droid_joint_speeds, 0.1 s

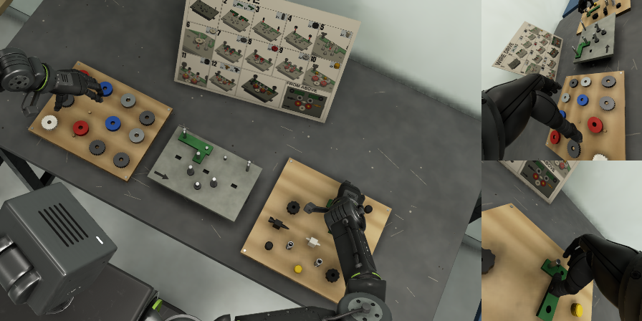R joints 84 60 -120 86 51 -26 56, 566 -368 27, 0 -1 -100, 100 2 0, 21, tips 14 16 90, 14 63 91, 5 37 62, -9 34 55, -18 33 50. L joints 72 81 -87 117 88 -42 -11, 450 281 144, 0 0 -100, -71 71 0, 81, tips 13 10 103, 18 -89 104, 3 -90 105, -11 -90 102, -24 -88 86. Torso joints 810. Base. Camera 34 -251 1396, 35 10 -93, 46 -89 8

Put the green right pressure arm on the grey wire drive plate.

[-0.11, -0.05, 0.04, -0.05, -0.11, 0.03, 0.10, 0.74, 0.000, 0.000, 0.000, 0.000, 0.000, 0.000, 0.000, 0.000, 0.000, 0.000, 0.000, 0.000, 0.000, 0.000, 0.000, 0.00, 0.00, 0.00, 0.00, 0.00, 0.00, 0.00, 0.00, 0.000, 0.000, 0.000, 0.000, 0.000, 0.000, 0.000, 0.000, 0.000, 0.000, 0.000, 0.000, 0.000, 0.000, 0.000, 0.000, 0.000, 0.000, 0.00]
